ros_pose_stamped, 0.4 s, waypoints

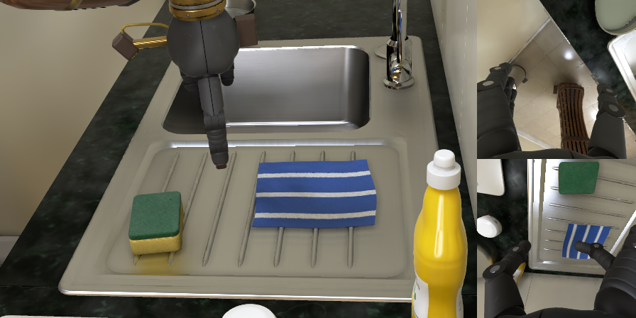R 419 -549 178, 3 2 -100, 52 85 3, 67, tips 0 -51 145, 23 103 129, 0 34 136, -23 103 129. L 699 237 210, 0 0 -100, 0 -100 0, 126, tips 0 76 145, 23 -74 147, 0 -74 147, -23 -74 147. Camera 5 -1208 603, 48 71 -51, 79 -60 -10
right_pose: {position: {x: 0.4193, y: -0.5487, z: 0.1780}, orientation: {x: 0.272, y: 0.962, z: 0.012, w: 0.012}}
right_gripper: {position: 0.0671}
right_thumb: {thumb_x: 0.0000, thumb_y: -0.0506, thumb_z: 0.1453}
right_index: {index_x: 0.0230, index_y: 0.1028, index_z: 0.1290}
right_middle: {middle_x: 0.0000, middle_y: 0.0342, middle_z: 0.1358}
right_ring: {ring_x: -0.0230, ring_y: 0.1028, ring_z: 0.1290}
left_pose: {position: {x: 0.6987, y: 0.2367, z: 0.2101}, orientation: {x: -1.000, y: 0.000, z: 0.000, w: 0.000}}
left_gripper: {position: 0.1261}
left_thumb: {thumb_x: 0.0000, thumb_y: 0.0758, thumb_z: 0.1449}
left_index: {index_x: 0.0230, index_y: -0.0741, index_z: 0.1465}
left_middle: {middle_x: 0.0000, middle_y: -0.0741, middle_z: 0.1465}
left_ring: {ring_x: -0.0230, ring_y: -0.0741, ring_z: 0.1465}

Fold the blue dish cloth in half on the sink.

right_pose: {position: {x: 0.4395, y: -0.5362, z: 0.1478}, orientation: {x: 0.406, y: 0.913, z: 0.019, w: 0.010}}
right_gripper: {position: 0.0451}
right_thumb: {thumb_x: 0.0000, thumb_y: -0.0340, thumb_z: 0.1313}
right_index: {index_x: 0.0230, index_y: 0.1024, index_z: 0.1293}
right_middle: {middle_x: 0.0000, middle_y: 0.0257, middle_z: 0.1306}
right_ring: {ring_x: -0.0230, ring_y: 0.1024, ring_z: 0.1293}
left_pose: {position: {x: 0.6990, y: 0.2367, z: 0.2100}, orientation: {x: -1.000, y: 0.000, z: 0.000, w: 0.000}}
